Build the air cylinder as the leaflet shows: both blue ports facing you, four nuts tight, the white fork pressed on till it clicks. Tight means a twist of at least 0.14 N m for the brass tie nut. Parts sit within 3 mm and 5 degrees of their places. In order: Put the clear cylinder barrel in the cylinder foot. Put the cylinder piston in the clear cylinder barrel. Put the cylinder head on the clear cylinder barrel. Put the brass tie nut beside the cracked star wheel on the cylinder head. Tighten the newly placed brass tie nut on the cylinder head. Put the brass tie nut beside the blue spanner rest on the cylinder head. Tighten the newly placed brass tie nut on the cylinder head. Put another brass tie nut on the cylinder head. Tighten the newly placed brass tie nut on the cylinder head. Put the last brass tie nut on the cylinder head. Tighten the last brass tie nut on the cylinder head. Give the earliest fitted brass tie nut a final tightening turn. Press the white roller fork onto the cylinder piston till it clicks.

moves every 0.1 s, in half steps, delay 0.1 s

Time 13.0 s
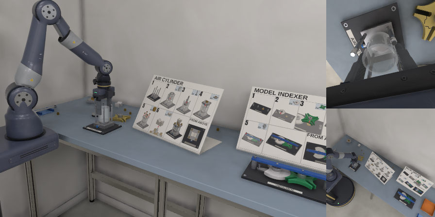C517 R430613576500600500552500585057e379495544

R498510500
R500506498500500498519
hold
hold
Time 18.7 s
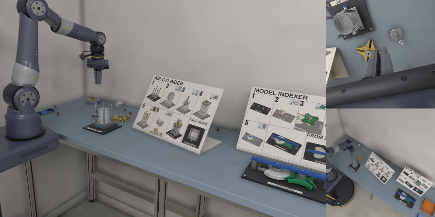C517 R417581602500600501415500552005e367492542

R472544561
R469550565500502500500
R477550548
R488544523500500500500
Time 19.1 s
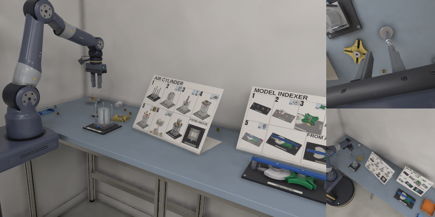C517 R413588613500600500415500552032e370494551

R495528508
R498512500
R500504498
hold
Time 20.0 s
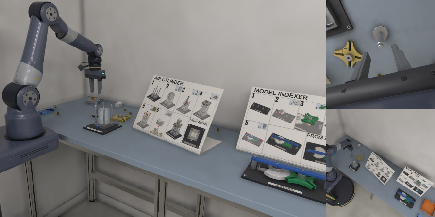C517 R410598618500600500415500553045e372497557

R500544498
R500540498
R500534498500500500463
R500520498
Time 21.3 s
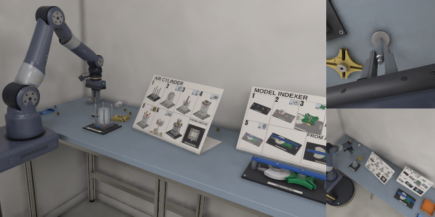C517 R410611618499600499415500553015e375500563

R508404483
R516392465
R526400442
R536420421
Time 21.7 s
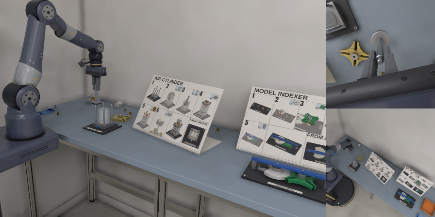C517 R413589613499600500415500553015e370495552

R544440404500500500500
R549456394
R551466393
R549472396
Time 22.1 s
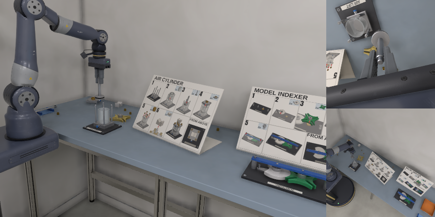C517 R422577592499600500415499553015e365491538

R536490421
R523506446
R513512473
R505508492
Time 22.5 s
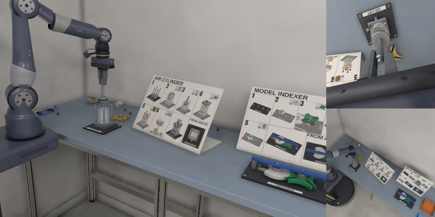C517 R429576577499600500415499553015e363490533

hold
R500502500
hold
hold
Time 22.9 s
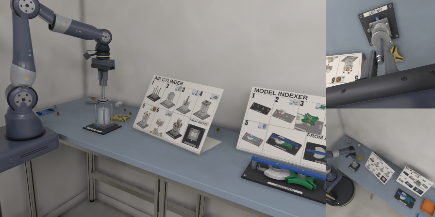C517 R429577576499600500415500553015e363490533

hold
hold
hold
R500500500
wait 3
R498518500
R498538500
R500542500
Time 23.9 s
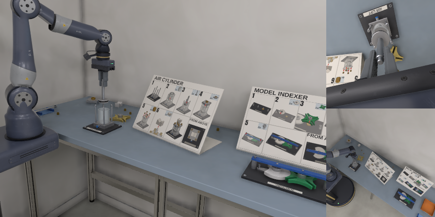C517 R429578576500600500415500553015e364490533

R500536498
R500528498
R500524498
R500532500
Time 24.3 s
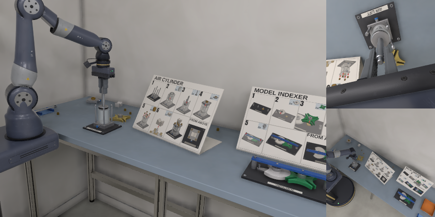C517 R429586576499600500415500553015e367491535

R500546500
R500552500
R500552498
R500538498
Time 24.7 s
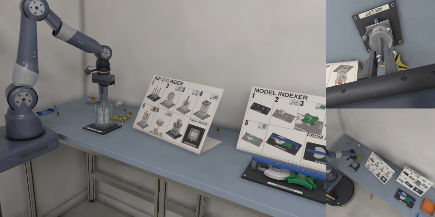C517 R429597577499600500415500553015e371492538

R500524500
R498512500
R498504498500500500519
R500502498
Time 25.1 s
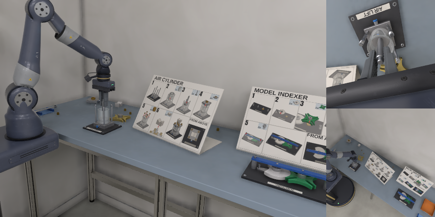C517 R429603577500600500415500553015e374493540

hold
R500500500
hold
hold
R500466500
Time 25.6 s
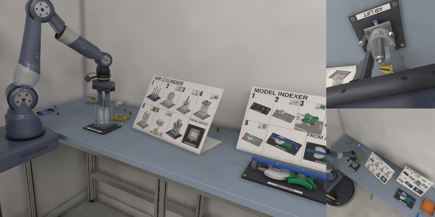C517 R429603577499600500415500553034e374493540

R498434504500498500500
R489422525500486498500
R482428555500470500540
R472466584500456500540
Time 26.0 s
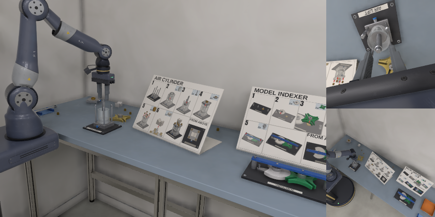C517 R428592579500600500413500549034e369491537

R465506605502446500540
R460524615502440502540
R462526615500440500540
R462528615500440500534
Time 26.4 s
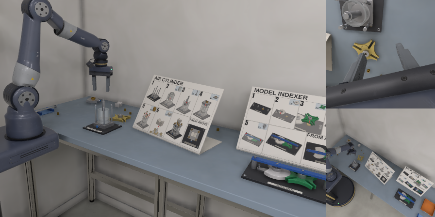C517 R421590601500600500401500512066e371493545

R460528617502440500500
R460526615502440500500
R460526615502440500500
R462528615502440500500
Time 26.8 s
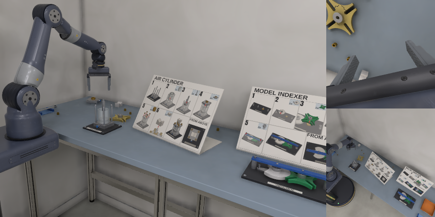C517 R413595626500600499406500467100e374499562

R462528615502440502500
R463526613502442502500
R460528615502440500500
R461526613502442500500
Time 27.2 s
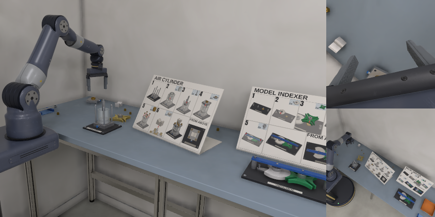C517 R404601652500600499431499428100e375510580

R463526613502442500500
R465526607502442500500
R466526601502446500500
R474532576502460500500
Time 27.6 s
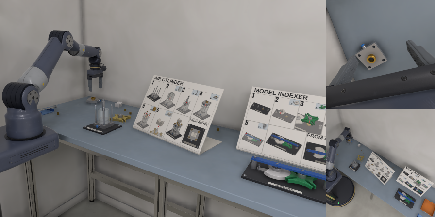C517 R396607677500600499469499405100e373529599

R485538545502476500500
R494528520502488500500
R499514506
R502504498
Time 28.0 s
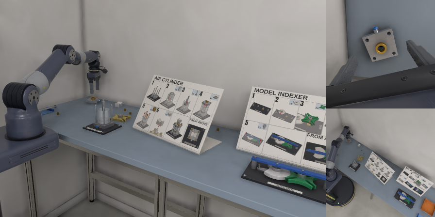C517 R392614689500600499490499400100e372545608

hold
hold
hold
R500498498
R498500498
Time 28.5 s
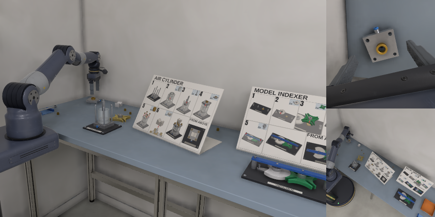C517 R392615689500600500490500400100e372545608

R490518499
R482540500
R484550500
R494548499
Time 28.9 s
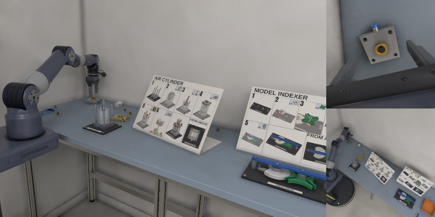C517 R389621690500600500490500400100e371546609

R498544498
R500538498
R500522498
hold
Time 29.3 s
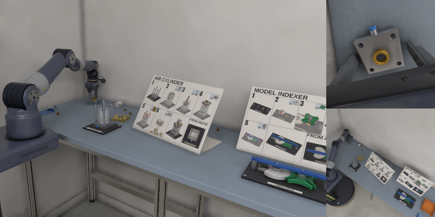C517 R389629690500600500490500400100e371550610

hold
R500498496502502500466
hold
R500500498500500500500
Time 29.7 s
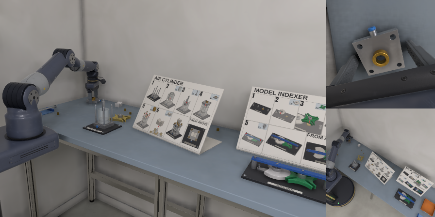C517 R389630690500600500489500401093e371549610

hold
hold
hold
hold
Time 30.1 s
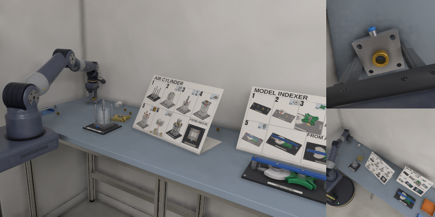C517 R389631690500600500490500401074e371550610

hold
hold
hold
R502496496
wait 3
R500462496
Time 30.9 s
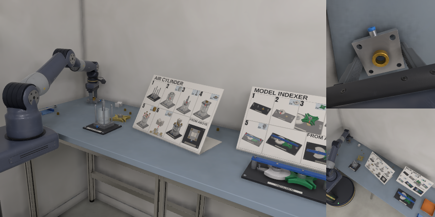C517 R389631690500600500490500401074e371549610

R503428492500502500500
R509402473500512500500
R517398447500526500500
R530416419500540500500
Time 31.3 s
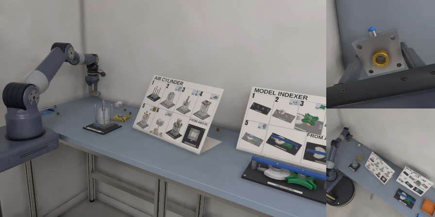C517 R390615686500600500483500401074e371541607

R538446397500552502500
R541462388500556502500
R542468382498558500500
R542472384498558500500
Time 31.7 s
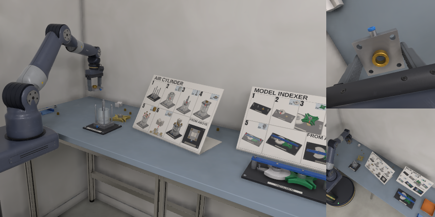C517 R398604664500600501446501416074e373518590

R544472382498560500500
R542474384498560500500
R542474382500560500500
R542472382500558500500
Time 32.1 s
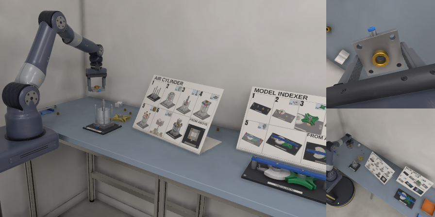C517 R407599638500600501414500449074e374504572

R544472384498558500500
R544474384498558500500
R544474382498560500500
R544472384498560500500
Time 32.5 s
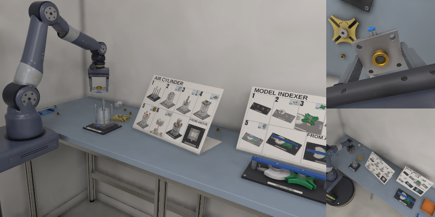C517 R417593612500600501400500491074e372496554

R544472384498560500500
R542474384498558500500
R541476390498556500500
R532490417500542500500
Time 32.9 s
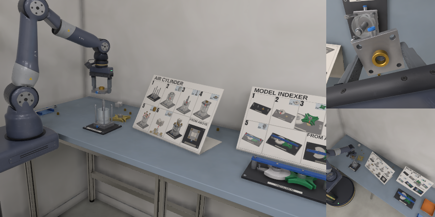C517 R426588586500600501407500536074e368491540

R521506446500526500500
R511512473498514500500
R505508492
hold
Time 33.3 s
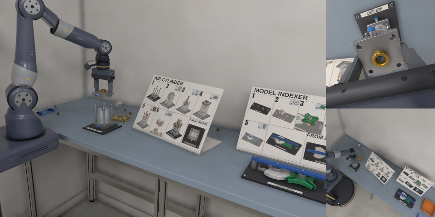C517 R429589576500600500415500552074e367491535

hold
R500498500
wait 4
R500500500
hold
hold
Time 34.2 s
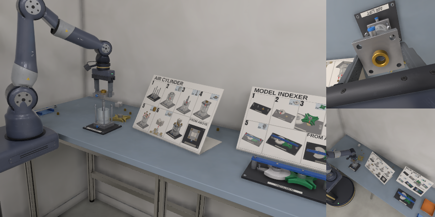C517 R429590576500600500415500552074e368491536

hold
R498510500
R498522500
R500526500
R500526500
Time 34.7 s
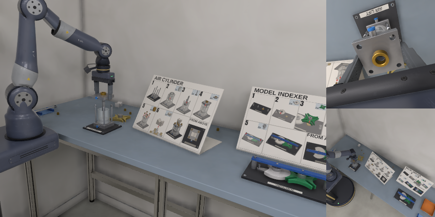C517 R429593577500600500415500552074e369491536

R498532500
R500534500
R500528498
R500520498
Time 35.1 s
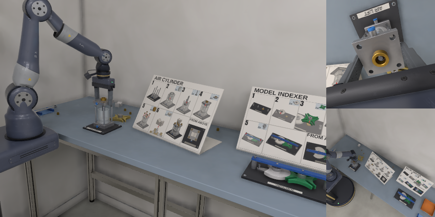C517 R429600577500600500415500552074e372492539

R500520500
R500522500
R500522498
R500520498
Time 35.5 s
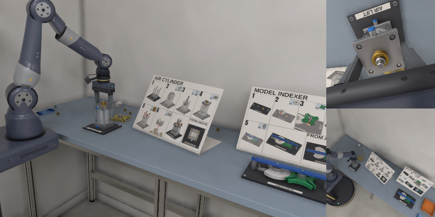C517 R429606577500600500415500552074e375493541

R500514500
R500506500500500500519
R500504500
hold
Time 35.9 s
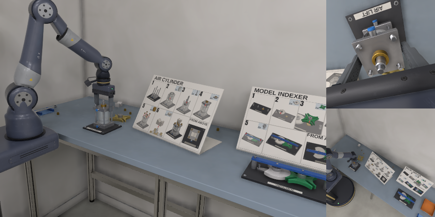C517 R429608577500600500415500552080e377494542

hold
hold
hold
R500470498
R504440504502504498500
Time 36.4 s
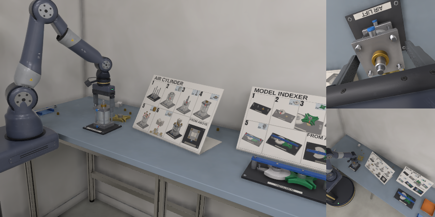C517 R429609577500600500415500552093e377494542

R517434532509528493500
R534444564515554487500
R546456583518568480500
R550466587519574476500
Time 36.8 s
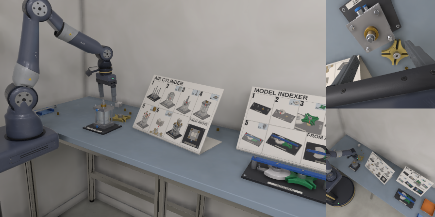C517 R435595586508599507432500574093e372492540

R552472588515576473500
R554472586513578471500
R552472584507578469500
R549470577503574468500
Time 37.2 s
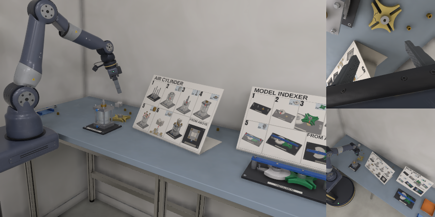C517 R446588605533594505484501599093e374494547

R542474564501564472500
R532480545500548480500
R516490524499526488500
hold
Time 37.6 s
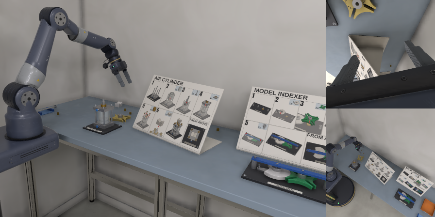C517 R454583618547587487527500596093e379501562

hold
R500498496
hold
hold
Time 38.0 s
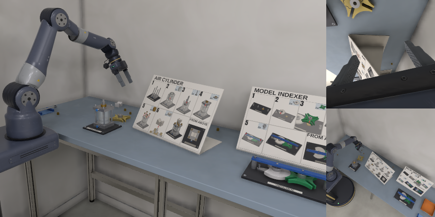C517 R455583618548586486528500596093e380502563

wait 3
R503526514502476516460
R507556531505452531460
R510574539502440538460
R508580543500432544460
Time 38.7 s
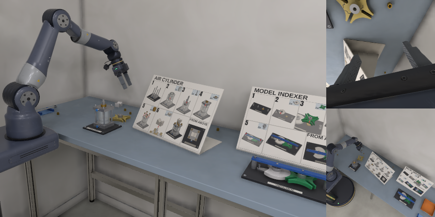C517 R455587621542590493516501599086e383503564

R506582543493430546460
R504578537490432541500
R504570524491450529500
R503556512494472516500
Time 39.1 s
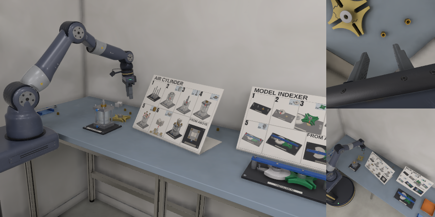C517 R457607631507600503459501591045e398517574

R500534504497486506500
R498514500
hold
R498500498
